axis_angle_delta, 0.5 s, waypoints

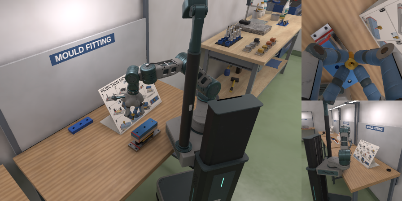R 153 381 1029, 10 4 -99, 72 -69 4, 19, tips 0 -20 155, 19 0 155, 0 18 154, -19 0 155. Base. Camera -793 530 1819, 78 -21 -59, -26 -97 -1

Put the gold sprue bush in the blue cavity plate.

position: -3.2 -5.6 -3.5; rotation: -0.29 0.26 -0.92 13.3; gripper: 0.5; thumb: 0.0 0.7 -0.3; index: -1.2 0.0 -0.6; middle: 0.0 -0.9 -0.4; ring: 1.2 0.0 -0.6
